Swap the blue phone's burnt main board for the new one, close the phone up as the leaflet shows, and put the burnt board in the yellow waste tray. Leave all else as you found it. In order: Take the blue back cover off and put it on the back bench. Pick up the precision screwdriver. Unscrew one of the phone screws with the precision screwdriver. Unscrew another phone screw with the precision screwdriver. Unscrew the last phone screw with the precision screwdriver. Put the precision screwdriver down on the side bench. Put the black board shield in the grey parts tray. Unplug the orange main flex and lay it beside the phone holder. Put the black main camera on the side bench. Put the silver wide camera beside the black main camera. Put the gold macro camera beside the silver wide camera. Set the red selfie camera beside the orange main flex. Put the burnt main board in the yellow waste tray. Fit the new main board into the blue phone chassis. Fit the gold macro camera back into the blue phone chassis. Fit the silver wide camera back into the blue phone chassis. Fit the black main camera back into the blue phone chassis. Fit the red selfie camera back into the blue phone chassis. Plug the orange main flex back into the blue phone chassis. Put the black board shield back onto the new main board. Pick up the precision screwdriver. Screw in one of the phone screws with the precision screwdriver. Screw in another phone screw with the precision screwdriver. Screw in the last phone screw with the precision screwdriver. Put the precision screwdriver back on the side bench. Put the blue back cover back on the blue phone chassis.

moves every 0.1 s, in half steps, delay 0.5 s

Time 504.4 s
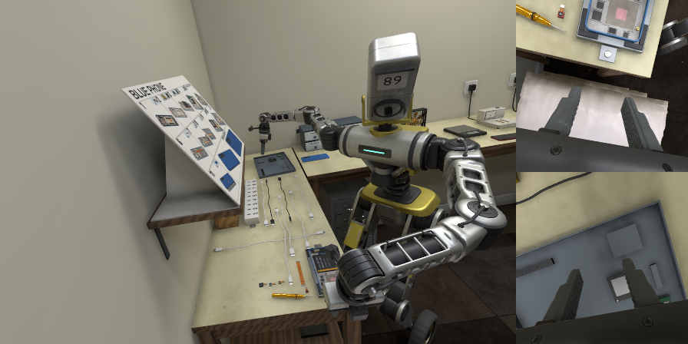C524 R485633623481598499498500600049e555579583 L528643352498594534600500505050e596596358

R555526532502492487500
R535526520502494492500
R519524510
R510518506
R504512503
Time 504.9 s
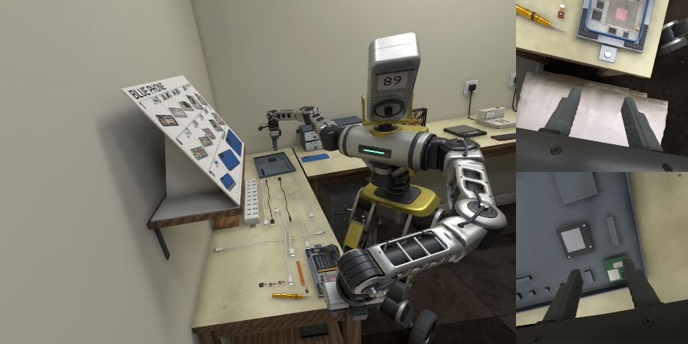C524 R506637637496600499490500600049e555580583 L528643352498594534600500505050e596596358

R500508500499500498500
hold
hold
hold
R502508499e507510501
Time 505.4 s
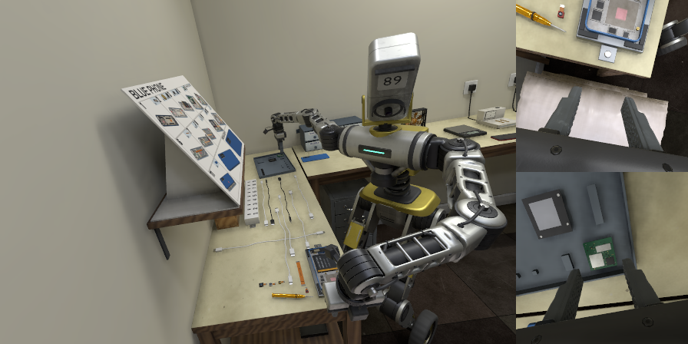C524 R511643640500600500487500599049e556582583 L528643352499594534600500505050e596596358

R503518501
R504522503
R503522501
R501518502503500501500
R501514502
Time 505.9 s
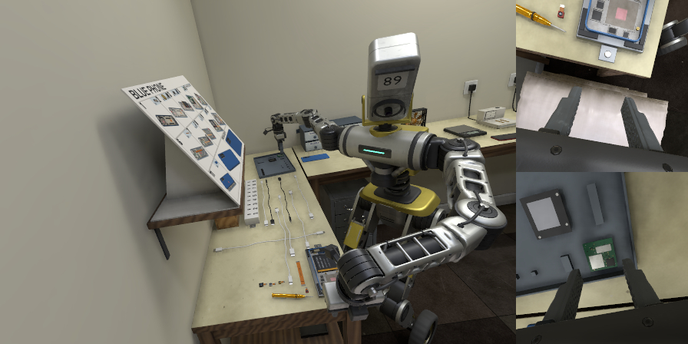C524 R511644640500600500487500599049e555584583 L527643352498594534600500505050e596595358

R500508500
R500504500
R500502500
hold
hold
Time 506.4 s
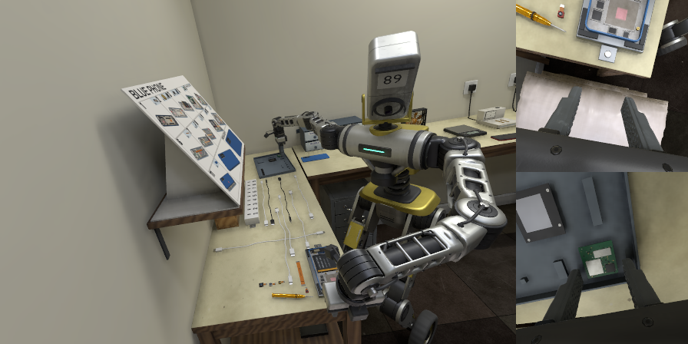C524 R512650641500600501487499599049e556586584 L528643352499594534600500505050e596595358

hold
R500502500
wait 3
R500500500500500500495
hold
hold
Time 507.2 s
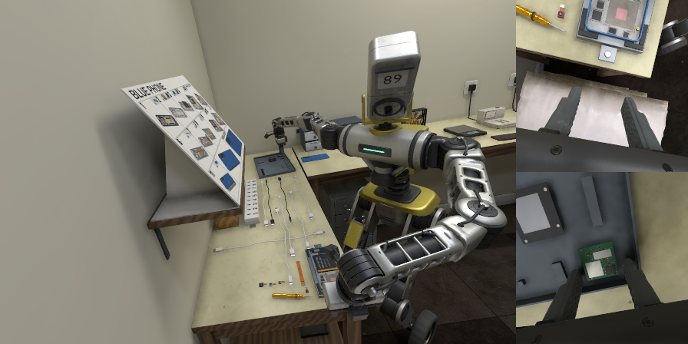C524 R512650640500600501487499599049e556587584 L528643352499594534600500505050e596595358

hold
R500500500500500500497
hold
hold
hold
R500500500500500500496
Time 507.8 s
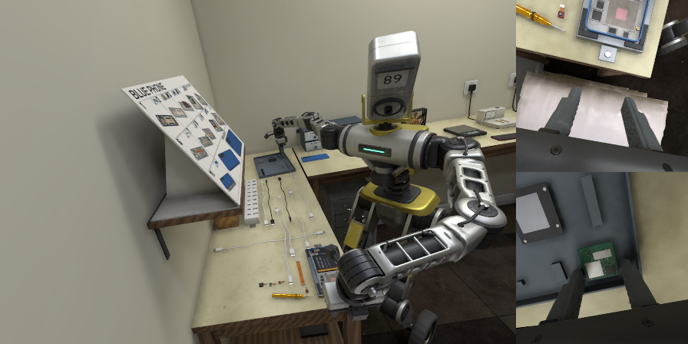C524 R512650641500600501487499599044e556587584 L528643352499594534600500505050e596595358

hold
R500500500500500500497
hold
hold
hold
hold
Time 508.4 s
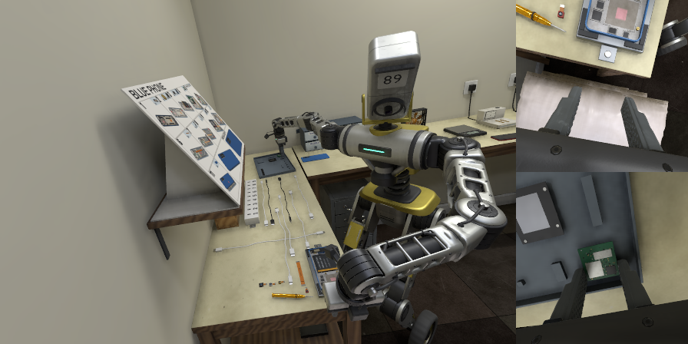C524 R512651641500600501487499599038e556587584 L528643352499594534600500505050e596595358

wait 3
R500490500
R498480501
R498472501
R496468497
R494472489
R489476479
R483478464498502501500
R475478448
R469482433500502500500
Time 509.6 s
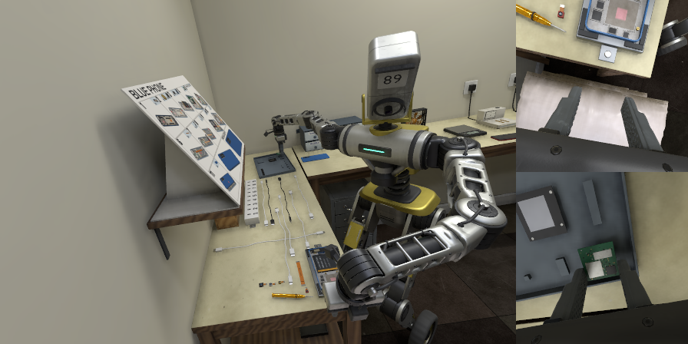C524 R511645640500600501487499599038e556584583 L528643352499594534600500505050e596595358

R465484421e523482497
R461486410497502499500
R458486400
R459488397500502500500
R464490399e502488499
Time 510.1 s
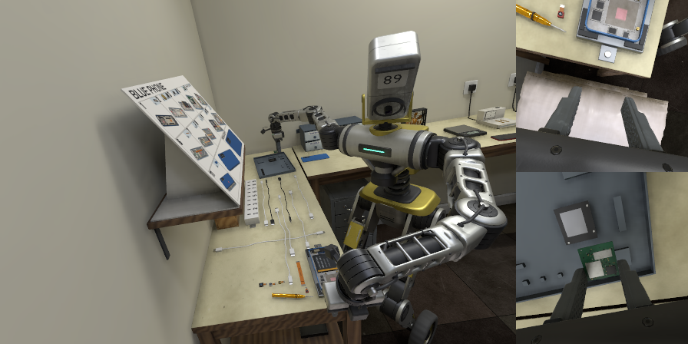C524 R506639628500600501489499599038e562577583 L528643352499594534600500505050e596595358

R471492402498502501500
R473492406
R480494411
R485494413499500498500
R488496414e484498500
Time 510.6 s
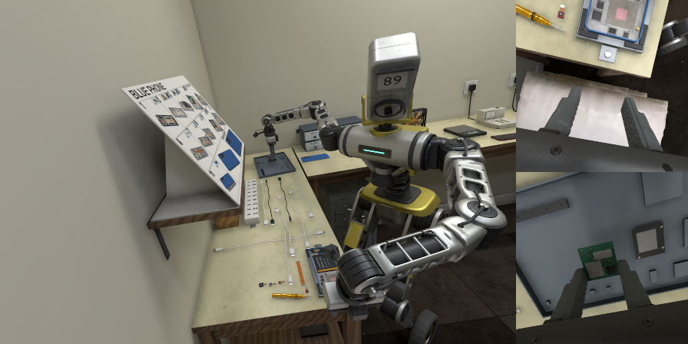C524 R495635601500600501490499600038e564572582 L528643352499594534600500505050e596595358

R488498414497502499500
R490498417497502499500
R491498419499500498500
R491498419
R492498416499500498500
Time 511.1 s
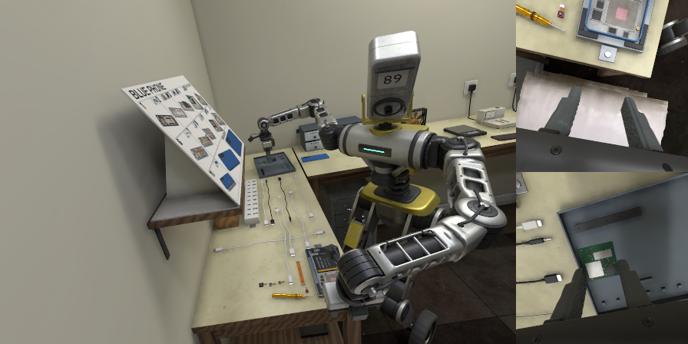C524 R490633576500600501491499600038e561570582 L528643352499594534600500505050e596595358

R494500417e458510497
R497500418
R498500415499502498500
R501500416
R502500419
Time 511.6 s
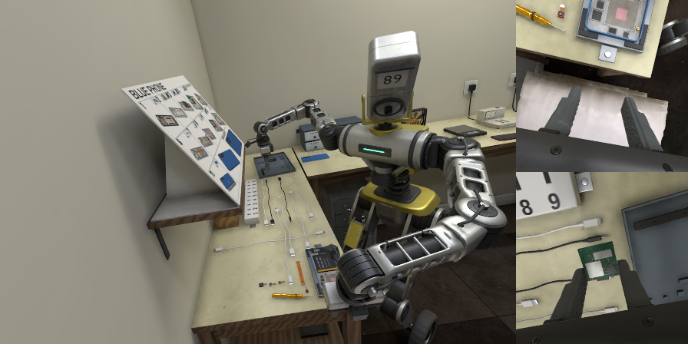C524 R488633553502600500492500600038e553569581 L528643352499594534600500505050e596595358

R503500426
R502500440
R502498456499500498500
R503498476
hold
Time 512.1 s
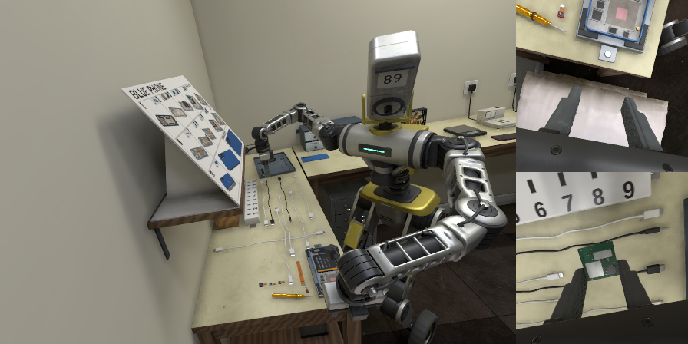C524 R488633529503600500493500600038e539572578 L528643352499594534600500505050e596595358

hold
hold
R504500473e476518490
R506500443501500497500
R508502417
